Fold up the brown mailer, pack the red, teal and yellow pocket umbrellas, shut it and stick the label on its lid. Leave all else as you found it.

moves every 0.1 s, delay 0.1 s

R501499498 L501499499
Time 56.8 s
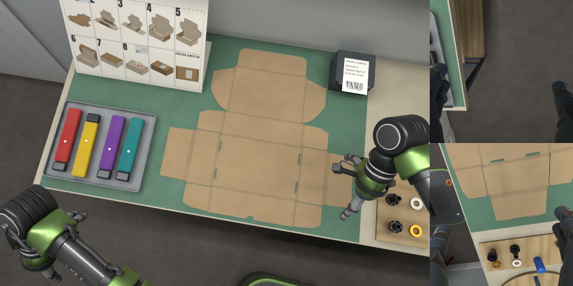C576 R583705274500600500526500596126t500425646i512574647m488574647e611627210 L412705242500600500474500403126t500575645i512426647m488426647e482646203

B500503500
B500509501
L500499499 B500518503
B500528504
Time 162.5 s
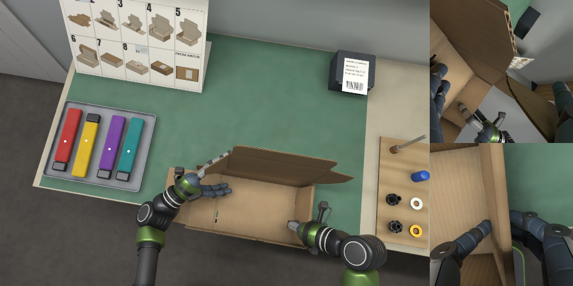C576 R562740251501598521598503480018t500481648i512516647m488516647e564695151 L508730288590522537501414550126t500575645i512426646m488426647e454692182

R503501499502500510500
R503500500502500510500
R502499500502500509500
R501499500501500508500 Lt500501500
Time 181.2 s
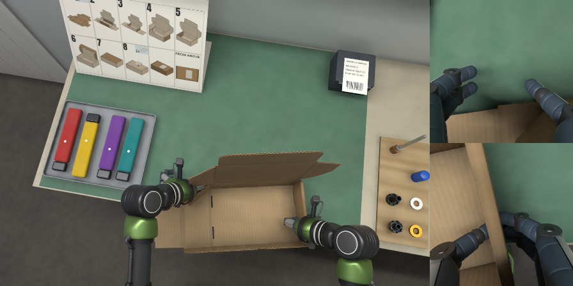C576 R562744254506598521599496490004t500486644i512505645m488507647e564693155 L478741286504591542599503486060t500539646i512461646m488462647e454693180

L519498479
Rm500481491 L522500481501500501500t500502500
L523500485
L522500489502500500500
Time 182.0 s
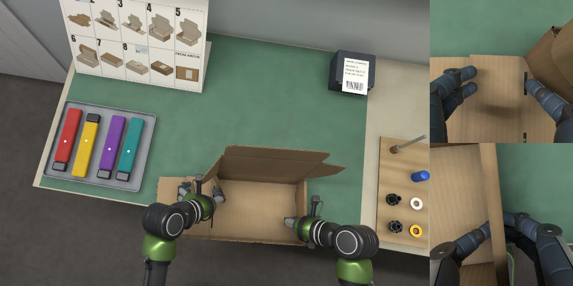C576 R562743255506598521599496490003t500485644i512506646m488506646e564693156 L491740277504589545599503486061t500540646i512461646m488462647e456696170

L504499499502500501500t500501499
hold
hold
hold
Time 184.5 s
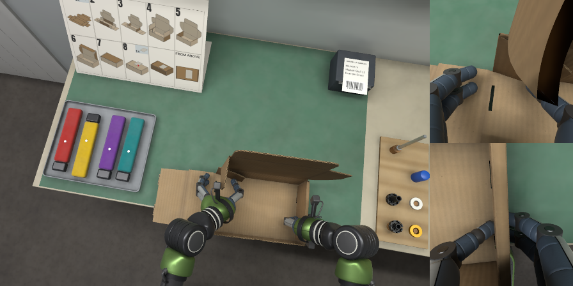C576 R562743255506598521599497490003t500485644i512506646m488505646e564693155 L504738283508571570599500489061t500540645i512461646m488462647e456697163

Lt500500501
L498499498
L493499496501501500500
L487498493501502500500
L480498491500503501500t500499500
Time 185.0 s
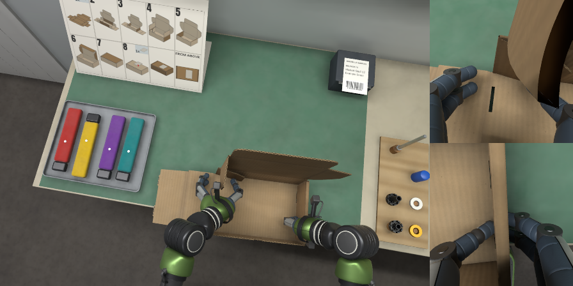C576 R562743255505598521599497490003t500485644i512506646m488505646e564693155 L503738283508571570599500489061t500540646i512461646m488462647e456697163

L474498489500503501500
L470498489
L467496489499501501500
L467491489498500501500
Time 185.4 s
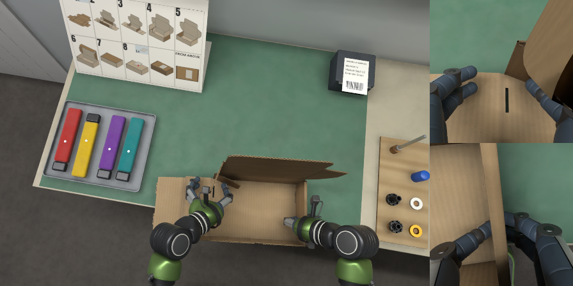C576 R562743255505598521599497490003t500485644i512505645m488505646e564693155 L495737280510571570599500485061t500540646i512461646m488462647e454698159

L471484490496500501500
L479476491495500501500
L487470493494500501500
L493465495494500501500
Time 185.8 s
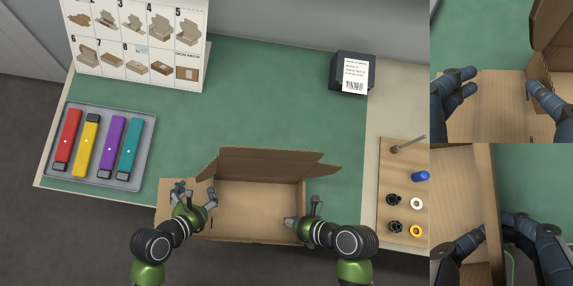C576 R562743255506598521599496490003t500485644i512505645m488505646e564693156 L485733277510573567599500485061t500540646i512461646m488462647e453698156

L497463499494500501500
L502463503495499501500
L504464508495499501500
L504466511494500501500
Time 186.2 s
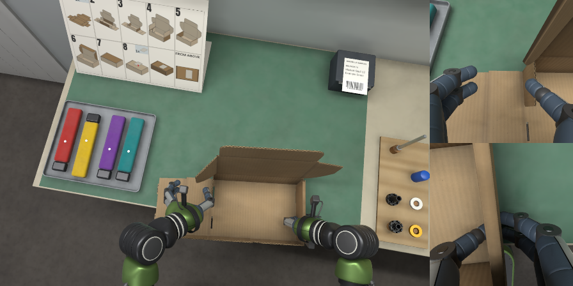C576 R562743255506598521599496490003t500485644i512505645m488505646e564693156 L484721276509578562599500485061t500540646i512461646m488462647e453697160

L500473517493500501500
L496482525493500501500
L492491532493500501500
L491495536494500501500
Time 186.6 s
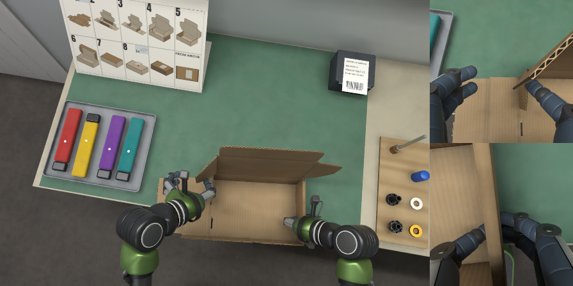C576 R562743255506598521599496490003t500485644i512505645m488505646e564693156 L484712281508582556599501485061t500540646i512461646m488462647e454695171

L491496535496500500500
Rm500487493 L494497532497500500500
L495498527498500500500
L497498522t500499499
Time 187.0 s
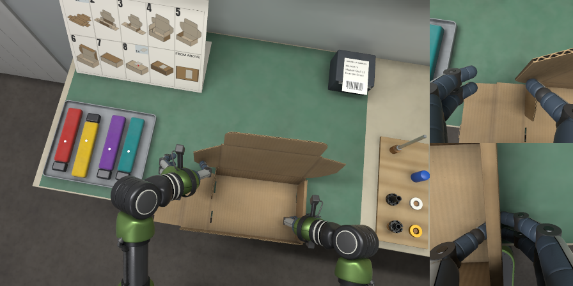C576 R561743255506598521599497490003t500484644i512505645m488504645e564693155 L482711293508586551599500485061t500540646i512461646m488462647e455691185

L497498515499500501500
L499498508
Rt500520491m500489495 L499499503t500499500
hold
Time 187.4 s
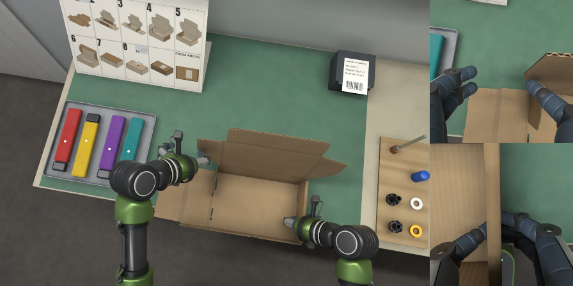C576 R562743255506598521599497490003t500484644i512505645m488504645e564693155 L481711299507587550599501484061t500540645i512461646m488462647e455688192

hold
L498499493
L496499486
L492500476
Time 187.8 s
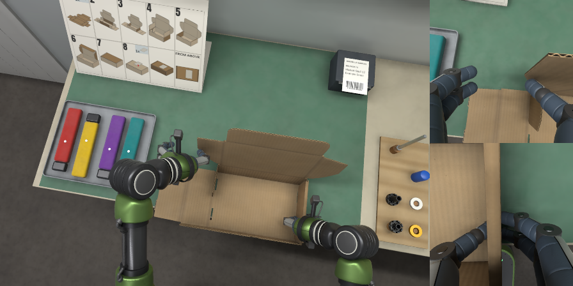C576 R562743255506598521599497490004t500484644i512505645m488504645e564693155 L481711299507587550599501484060t500539645i512461646m488462647e455688192

L489500469
L487502463499500500500
L487504459t500501500
L488505456497500500500
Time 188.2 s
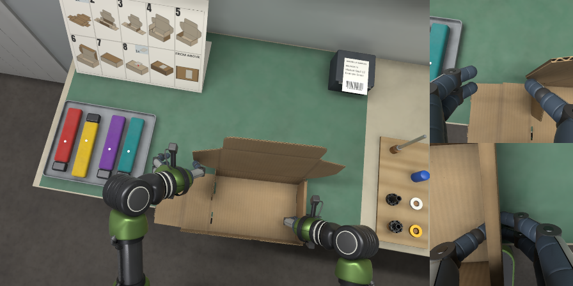C576 R562743255506598521599497490004t500484644i512505645m488504646e564694155 L477711291507586550599501485060t500539645i512461646m488462647e453692184

L490506454497499500500
L492507453496500500500
L493508453496500501500
L494507453496500501500
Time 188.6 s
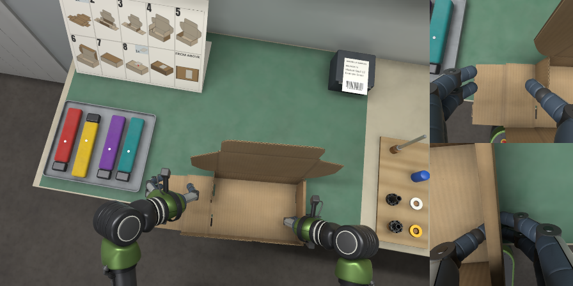C576 R562743255505598521599497490004t500484644i512505645m488505646e564693155 L473713276507588547599500485061t500539645i512461646m488462647e452696171

L495507453496500501500
L496507453496500501500
L497508454496500500500
L497516459495500501500
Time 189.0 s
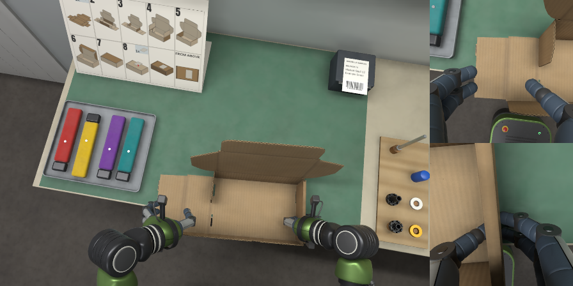C576 R562743255505598521599497490004t500484644i512505645m488505646e564693156 L471716260506590543599501485061t500540645i512461646m488462647e452698158

L498524466494500501500
L499531474494500501500
L500532479495500500500
L500528483496500500500
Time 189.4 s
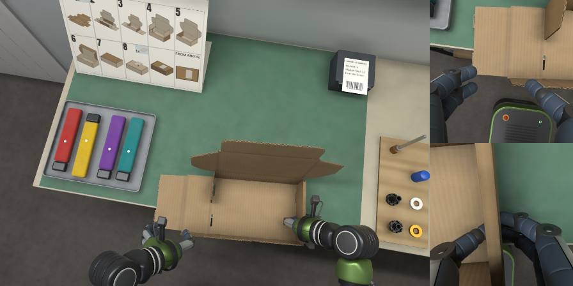C576 R562743255506598521599497490004t500484644i512505645m488505646e564693156 L470723248505592538599501485061t500540645i512461646m488462647e452698147

L500521487
L500513492
L500506496499500500500
hold
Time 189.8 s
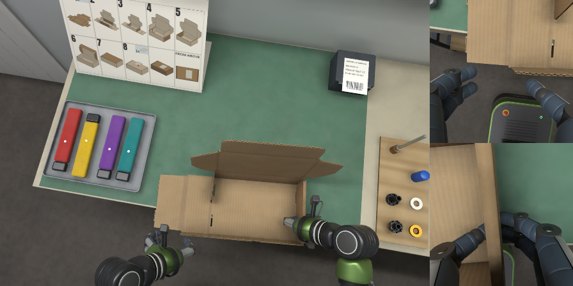C576 R562743255506598521599497490004t500484644i512505645m488505646e564693156 L470731243505594535599500485061t500540645i512461646m488462647e453698142

hold
hold
L501503499500499500500
L501507498
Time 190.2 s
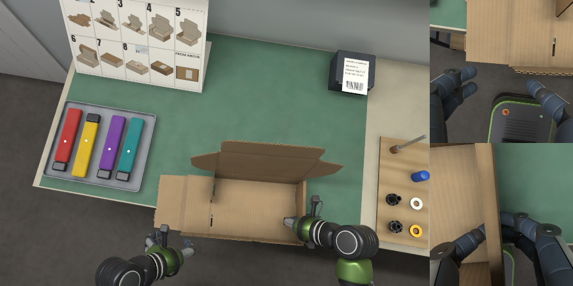C576 R562743255506598521599497490004t500484644i512505645m488505646e564693156 L470732243505594534599500485061t500540645i512461646m488462647e453698142

L502512498499498501500
L501516499499498501500
L502519503498497500500
L502519507498497500500
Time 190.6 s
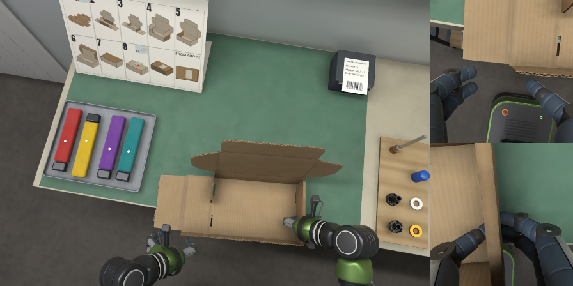C576 R562743255506598521599497490004t500484644i512505645m488505646e564693156 L471736243504594533599501487061t500540645i512461646m488462647e452698141

L502514514497498500500
L502507519496499501500
L504501523496500500500
L507498523495500500500
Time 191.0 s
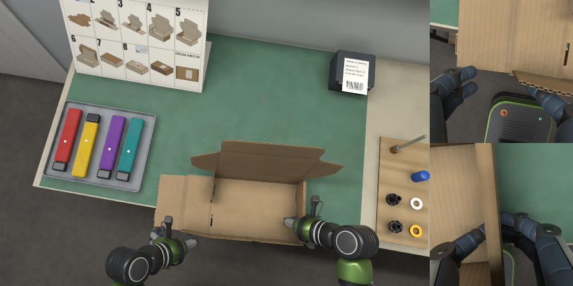C576 R562743255506598521599497490004t500484644i512505645m488505646e564693156 L471741248503596529599501489061t500539645i512461646m488462647e452698146

R500499499 L509497523495500500500
L512496521495500501500t500500501
L514496520495500501500
L517496517495500501500
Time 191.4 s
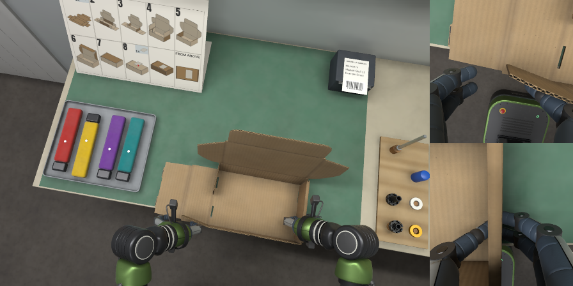C576 R562743255506598521599497490004t500484644i512506645m488504645e564693156 L475740255502597523599500489060t500539646i512461646m488462647e453698157

Ri500477486m500490495 L520497515496500500500t500501500
L523497511496500500500
L526498507495500500500t500502500
L527498503495500500500
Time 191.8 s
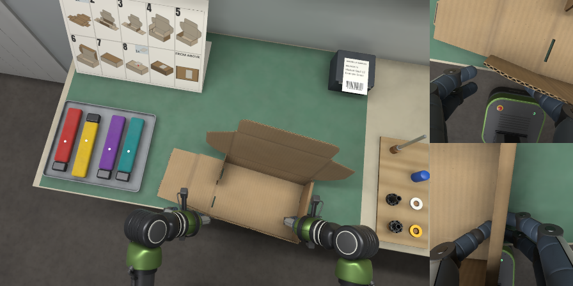C576 R562743255506598521599497489004t500484644i512507646m488503645e564693155 L481740260501598518599501489059t500538646i512461646m488462647e454697166

Ri500475485m500492496 L527498499495500500500
L527498495494500501500t500502500
L526499492494499501500t500503500
L525500488494499501500
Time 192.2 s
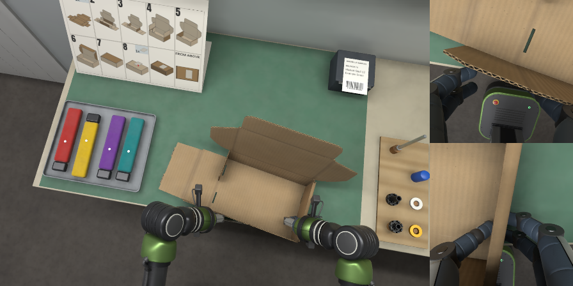C576 R562743255506597522599497489004t500484644i512508646m488503645e564694155 L490739259501599512599501488060t500539646i512461646m488462647e456696170

L521501485494499500500
L517501482494500500500t500502499
L513501481495500500500
L509501481495500500500
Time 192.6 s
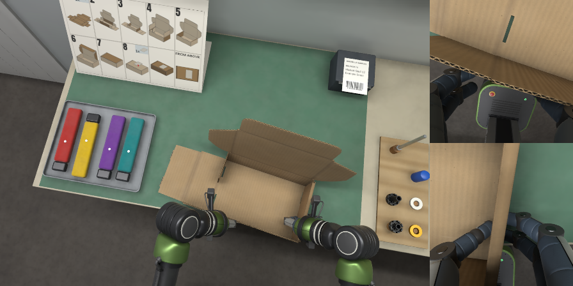C576 R562743255506598521599497489004t500484644i512507645m488503645e564694155 L497740254500600505599500489062t500540645i512461646m488462647e458695171

L506501484
L503500487497500501500
L502500491t500499500
hold
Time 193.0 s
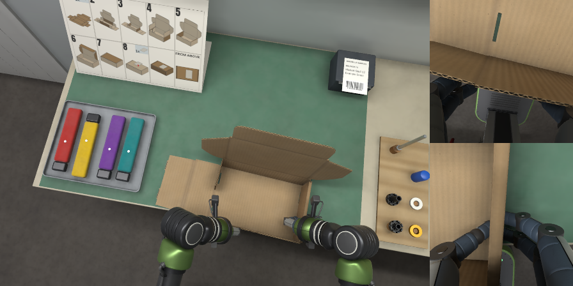C576 R562743255506598521599497490004t500484644i512507645m488504645e564694155 L499740249500600501599500489062t500541645i512461646m488462647e458696168

hold
Lt500499501
hold
hold
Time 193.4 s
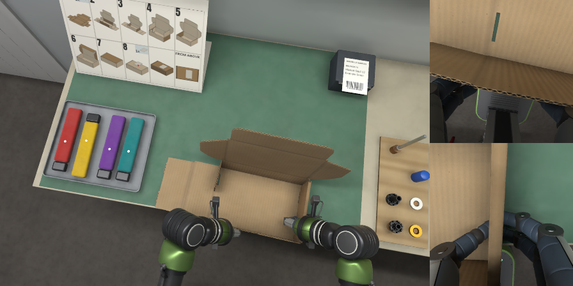C576 R562743255505598521599497490004t500484644i512506645m488504645e564693155 L500740249499600500599501489061t500540645i512461646m488462647e458696168

R500494499t500510496i500487494m500496498 L497499497
R499489498t500501500i500499500m500499500 L494499493
R499482499t500499500i500501500m500501500 L489498487
R498477499t500498500i500503500m500503500 L486498482
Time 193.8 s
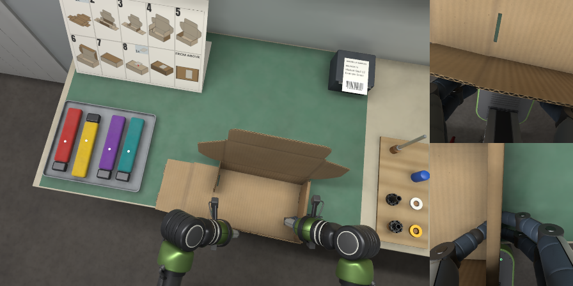C576 R562741255505598521599497490006t500483645i512507646m488505646e564693155 L498740247499600500599501489061t500539646i512461646m488462647e458696167

R497471500501499500500t500497500i500504500m500504500 L483498479501500499500
R494467500502498500500t500492500i500512500m500513500 L480498478503500499500
R491466500503495500500t500483500i500519501m500520501 L476499481507500499500
R489468501505493500500t500477500i500524501m500528501 L472499485511500499500
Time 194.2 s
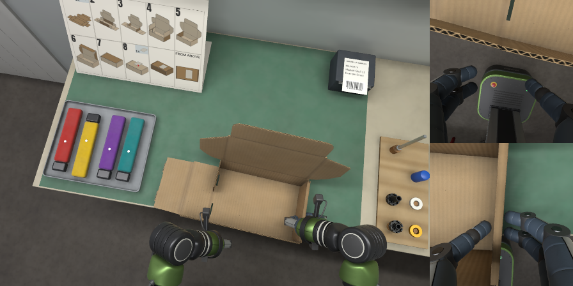C576 R560732255505597523600497491021t500476645i512515646m488513646e564693156 L493740241500600502599500489060t500539646i512461646m488462647e455697160

R486471504507491500500t500474501i500527501m500530501 L470500489514500499500
R483475508507490501500t500473500i500529500m500530500 L469500491516499499500
R480483514507490501500t500475500i500528500m500528500 L471500493516500499500
R479490519507490501500t500477499i500529499m500528499 L474500494514500499500
